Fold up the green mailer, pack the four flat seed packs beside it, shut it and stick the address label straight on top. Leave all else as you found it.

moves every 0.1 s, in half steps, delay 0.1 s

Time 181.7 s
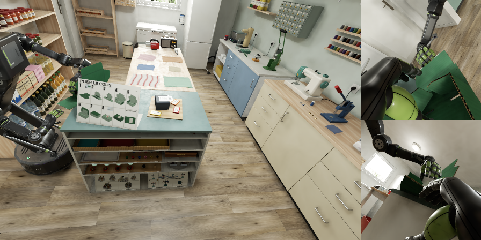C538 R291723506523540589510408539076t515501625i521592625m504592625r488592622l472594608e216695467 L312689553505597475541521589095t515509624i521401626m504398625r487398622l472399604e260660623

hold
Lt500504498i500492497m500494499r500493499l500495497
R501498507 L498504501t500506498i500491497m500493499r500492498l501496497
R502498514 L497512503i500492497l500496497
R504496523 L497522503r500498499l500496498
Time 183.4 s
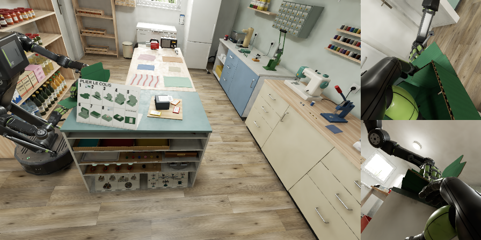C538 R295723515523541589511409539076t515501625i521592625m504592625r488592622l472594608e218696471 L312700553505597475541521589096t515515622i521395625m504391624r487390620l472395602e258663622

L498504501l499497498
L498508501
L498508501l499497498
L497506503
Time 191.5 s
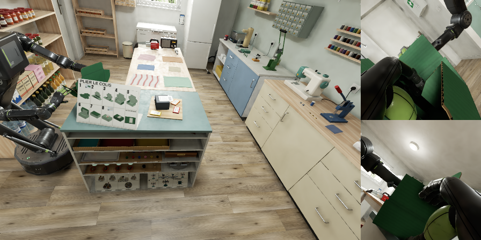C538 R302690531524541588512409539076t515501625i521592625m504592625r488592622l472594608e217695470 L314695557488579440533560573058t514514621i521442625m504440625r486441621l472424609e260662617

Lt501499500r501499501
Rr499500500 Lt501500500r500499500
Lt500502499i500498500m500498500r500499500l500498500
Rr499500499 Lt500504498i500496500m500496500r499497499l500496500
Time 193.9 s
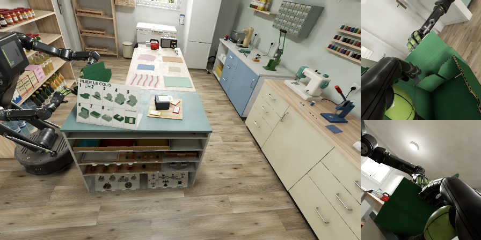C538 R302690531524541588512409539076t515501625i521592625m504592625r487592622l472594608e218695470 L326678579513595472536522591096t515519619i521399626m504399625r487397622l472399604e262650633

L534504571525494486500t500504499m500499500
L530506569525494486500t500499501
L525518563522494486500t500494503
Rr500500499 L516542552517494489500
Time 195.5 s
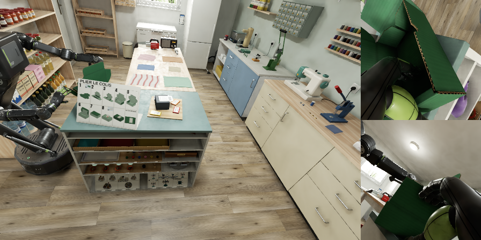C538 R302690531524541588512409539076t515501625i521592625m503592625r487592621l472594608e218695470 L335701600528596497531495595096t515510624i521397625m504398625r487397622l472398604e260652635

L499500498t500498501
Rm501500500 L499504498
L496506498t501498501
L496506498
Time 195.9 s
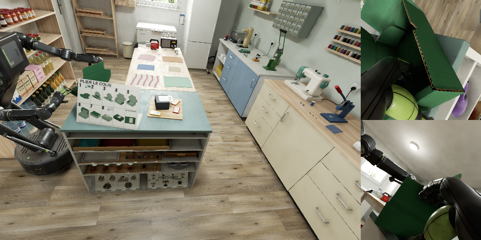C538 R302690531524541588512409539075t515501625i521592625m504592625r487592621l472594608e218695470 L335702599528596496531495595096t515508624i521397625m504398625r487397622l472398604e260653634

hold
hold
Rt502510500 Li501501500
Rt504526500
Rt503526501
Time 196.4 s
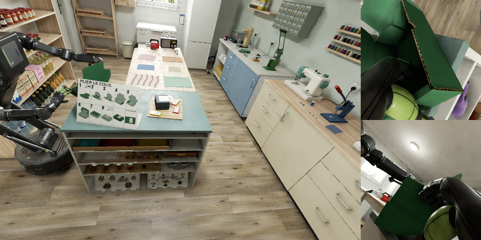C538 R302690531524541588512409539065t516512625i521592625m504591625r487592621l472594608e218695470 L335702599527596496531495595095t515507624i521397625m504398625r487397622l472398604e260653634

Rt502521500 Lt500501500
hold
hold
Li500502501
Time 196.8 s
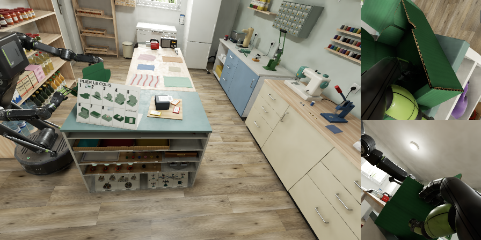C538 R302690531524541588512409539044t518533625i521592625m504591625r487592621l472594608e218695470 L335702599527596496531495595096t515509624i521397625m504398625r487397622l472398604e260653634

hold
hold
hold
R504496505 L496502501
R512494511499498498500
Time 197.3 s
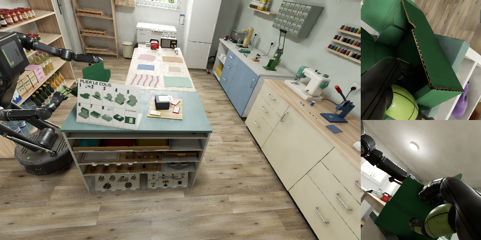C538 R302690531524541588512409539044t518533625i521592625m504591625r487592621l472594608e218695470 L335702599527596496531495595096t515509624i521398625m504398625r487397622l472398604e260653634

R518490518499496498500 L497504503t500499500i501501500
R522488523500496500500
R522488526 L497504503
R519490528 L497504503i502500500
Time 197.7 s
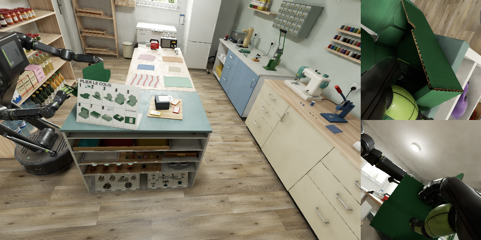C538 R307688535522541589510409540044t518533625i521592625m504592625r488592621l472594608e224695472 L335703599527596496531495595094t515508624i520400626m504398625r487397622l472398604e260653634

R516492534
R513494536499502498500
R511498541494504500500 Li502498499
R509502542490504503500
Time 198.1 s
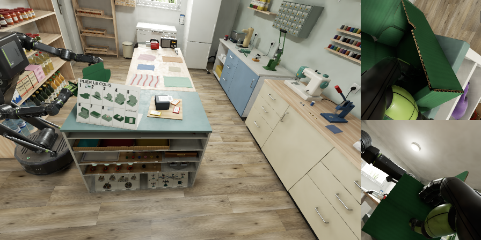C538 R310687542523542588511409540044t518533625i521592625m504592625r487592621l472594608e228696476 L335703599527596495531496595094t515508624i521400626m504398625r487397622l472398604e260653634

R508506538487504503500 Li502498499
R506506532487506503500 Li502498499
R503504521483504504500 Lt500499500i502497498
R500500513480504507500e514484470 Li502496498
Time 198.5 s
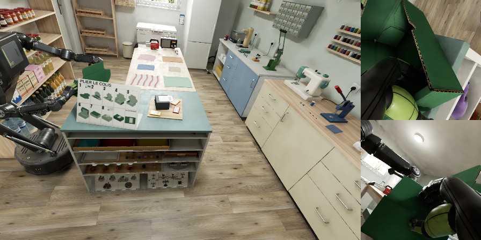C538 R312689548525549584514413547044t518533625i521592625m504591625r487592621l472594608e229696476 L335703599527596495531496595094t515508624i521400626m504398625r487397622l472398604e260653634

R499498508478504508500 Lt500499500i502495498
R500496506478504505500 Li502494497
R500496506478504505500 Lt500501500i502493496
R500498506478502508500 Lt500502500i503492496
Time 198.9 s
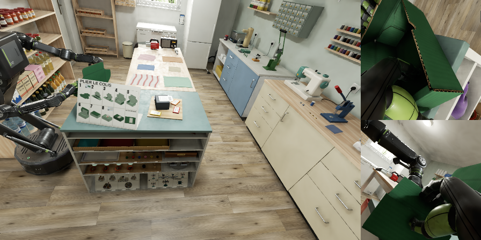C538 R313689550524564573520423561044t518533625i521592625m505591625r487592621l472594608e233691468 L335703599528596496531496595094t515507624i521398626m504398625r487397622l472398604e260653634

R500500506478502508500 Li503493496
R500500506478502508500 Li502496499
R500498506482502507500 Li501500501
R500500503487502503500
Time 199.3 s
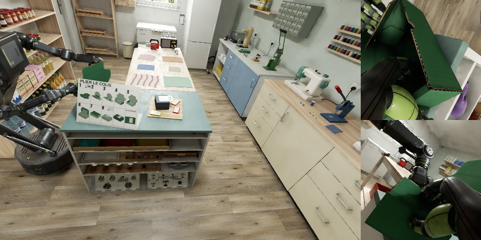C538 R313689550521576561526435572044t518533625i521592625m504591625r487592621l472594608e239687464 L335703599527596496531495595096t515509624i523390622m504398625r487397622l472398604e260653634

Li499505502
R498500501 Lt500499500i499506502
Li499507503
Lt500498501i499508503
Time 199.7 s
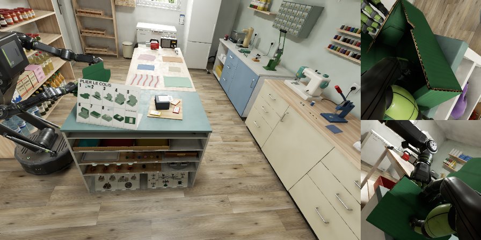C538 R313690550521579558527438574044t518533625i521592625m505592625r487592621l472594608e239686463 L335703599527596496531495595096t515509624i522392623m504398625r487397622l472398604e260653634

Li499508503
R498500501498500501500 Li499509503
R500500503494500502500 L498502501502498499500
R498500504490500503500 Li499508502
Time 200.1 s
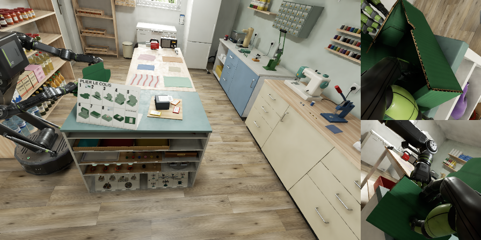C538 R313690550521579558527439574044t518533625i521592625m505593625r487592621l472594608e240686463 L335703599527596495531496595096t515508624i521396625m504398625r487397622l472398604e260653634

R500498506484502506500
R500500506481502508500 Lt501499500i500507502
R501500504479502510500 L500504503
R501502504478502508500 Lt501500500
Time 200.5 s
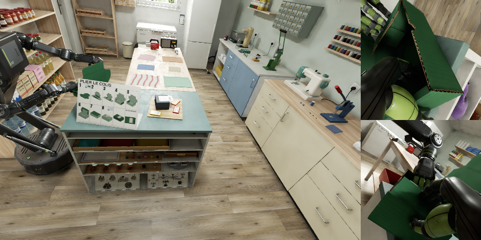C538 R313690551517586548530449581044t518533625i521592625m504592625r487592621l472594608e245683463 L335703599527596495531496595095t515508624i520398625m504398625r487397622l472398604e260653634

R501502504478504508500
R501502507478504508500
R501502507478504508500 Lt500500499
R500504506478504508500
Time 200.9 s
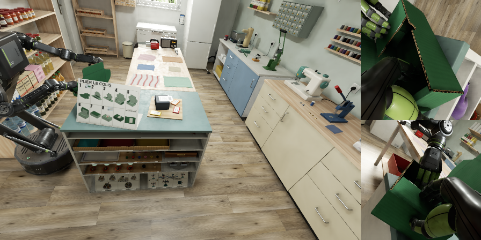C538 R313691551513594532535465587044t518533625i521592625m505592625r487592621l472594608e252680465 L335703599527596495531496595095t516509624i521398626m504398625r487397622l472398604e260653634

R500504506479504510500 Lt500499499i501505501
R501506504479502510500 Lt500499501
R501508504478504508500 Lt499500501
R500510506478504508500
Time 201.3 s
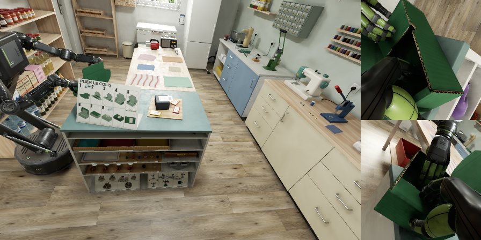C538 R313692552507598517539482590044t518533625i521592625m505592625r487592621l472594608e258677469 L335703599527596495531496595095t515508624i521398625m504398625r487397622l472398604e260653634

R500514506481504508500
R501518504481504508500
R500518503487504506500
R498514501493502504500
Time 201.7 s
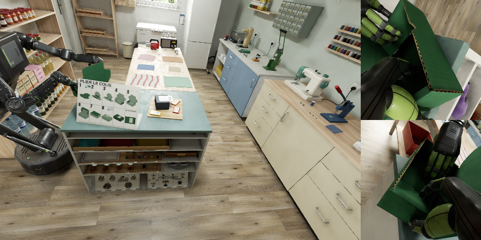C538 R314696552501600502543497590045t518533625i521593625m504592625r487592621l472594608e262676473 L335703599527596495531496595096t515509624i521398625m504398625r487397622l472398604e260653634

R499508498 Lt501500500
R499502498498500501500
hold
hold
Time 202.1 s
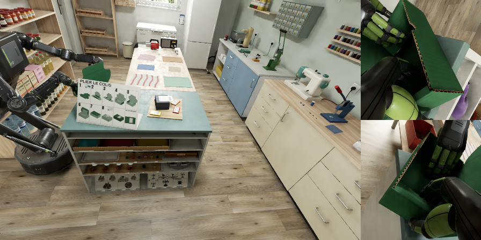C538 R314697552500600501544500590045t518533625i521593625m504593625r487592621l472594608e263676473 L335703599527596495531496595096t515509624i521398625m504398625r487397622l472398604e260653634

Ri500493500m500493500r500493501l500497501 Lt500499500
Ri500486500m499488500r499488501l496495502
Rm499490500r496490502l497487504 Lt500499500
Ri500493500r498489500l498487503 Lt500499500
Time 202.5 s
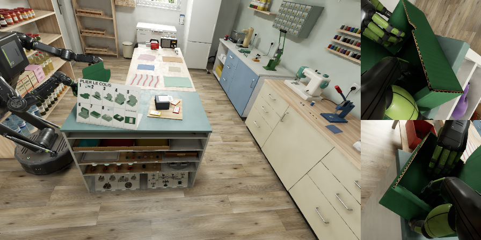C538 R314697552500600500544500590036t518533625i521583625m504584625r486582622l469587610e263676474 L335703599527596495531496595095t515508624i521398625m504398625r487397622l472398604e260653634

Rm500496500r499489500l499487503 Lt500499500
Ri500496501m500494500r500487498l500487501 Lt500501500
Ri500495500m500494499r500487498l500487501 Li501507502
Rr501487497
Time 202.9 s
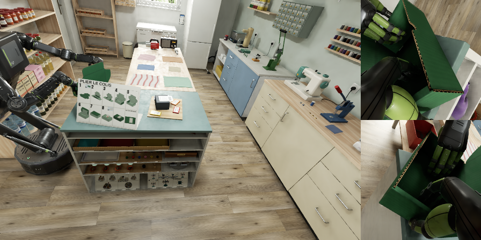C538 R314697552500600500543500590031t519533625i521580626m504579625r484575622l469571613e263676474 L335703599527596495531496595095t515508624i521398625m504398625r487397622l472398604e260653634

R499498498r502487497l500494500
Rr503489497l499498500
hold
Lt499500500
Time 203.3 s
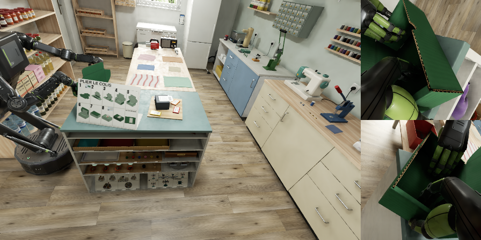C538 R314698552500600500543500590029t519533625i521577625m504576624r486566621l468565613e263676474 L335703599527596495531496595096t515509624i521397625m504398625r487397622l472398604e260653634

Rt496501499i500496500m500496501r502501501l504488496 Li500508502
R499496498502500499500
R499496498503500497500i500496500m500496500
R497496497505502496500t499500499i500496500m500495500
R496496495507502496500i500496500m500495500 Lt501500500
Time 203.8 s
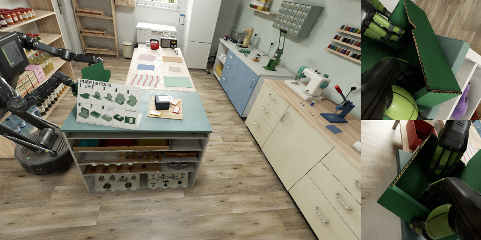C538 R314697552501600502543498590026t516531625i521572625m504572625r488567622l470558611e262676473 L335703599527596495531496595096t514509624i521398625m504398625r487397622l472398604e260653634

R499496496509502495500i500496500m500495500
R499496496509502495500t499499500i500496500m500495500
R499496496507502496500i500496500m500495500
R500496497506502498500i500496500m500495500
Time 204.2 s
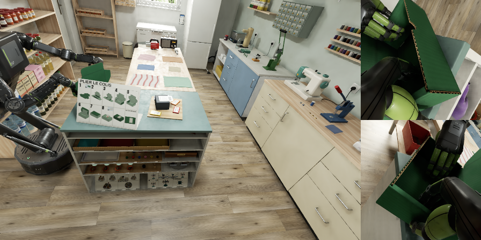C538 R313697552503600507543492590022t516530624i521567625m504566625r488567622l471558610e259678471 L335703599527596495530496595096t515509624i520398625m504398625r487397622l472398604e260653634

Ri500496500m501500500
Ri500496500 Li502508502
Rt500502499i500501500m500498499r500499500l501501499
Rt501514496i500495498m500494498r500498499l501504499
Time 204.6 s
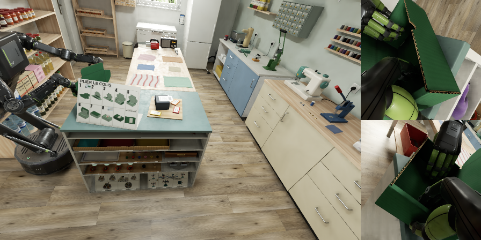C538 R314697552504600509543490590021t515529624i521564626m504565625r488567622l471557610e259678471 L335703599527596495530496595096t515509624i521398625m504398625r487397622l472398604e260653634

Rt502526491i499488496m500491497r500496499
R499496498502500499500t503532487i499483494m500490496r500496499l500501500
Rt503530487i499482494m500489496
Rm501488495r500497499l501498500
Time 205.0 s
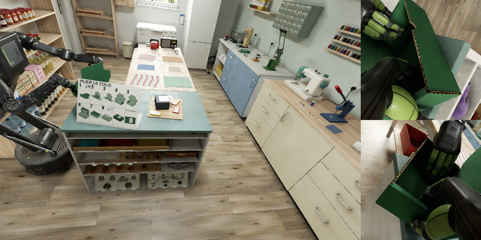C538 R313697552504599510543490590016t516534624i520564625m503564625r488564621l472560609e259678470 L335703599527596495530496595096t515509624i521398625m504398625r487397622l472398604e260653634

Rl501499500 Li502508502
Ri500482493
Li502509502
R500496500
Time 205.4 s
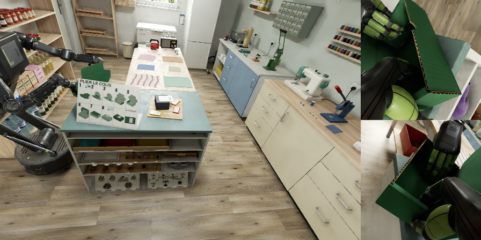C538 R314697552504599510543489590015t516533624i521564625m505564625r488563621l473560609e259678470 L335703599527596495530496595096t515509624i521399626m504398625r487397622l472398604e260653634

Li501509502
hold
hold
R497496500502500499500 Li501509502
R497496500503500497500l499500500
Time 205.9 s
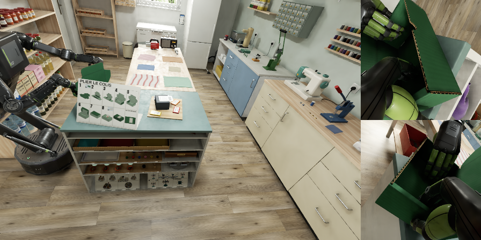C538 R314697552504599510543489590015t516534624i521564625m505563625r488563621l473560609e258678470 L335702599527596495530496595095t515509624i521400626m504398625r487397622l472398604e260653634

R497496500507500496500
R497496497509500495500
R496496498510500494500 Li501509502
R497496500510502494500
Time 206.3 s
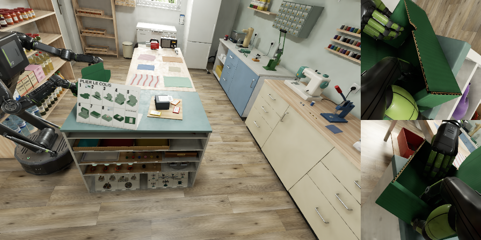C538 R314697551507599515542483589012t516535623i521563625m505562625r488562620l472560610e255679468 L335702599527596495530497595095t515509624i521401626m504398625r487397622l472398604e260653634

R499496498512502495500
R499496498510500497500i499483494m500489496r500498500l501495499
R499496498507500496500 Li502507501
R500494500507500496500
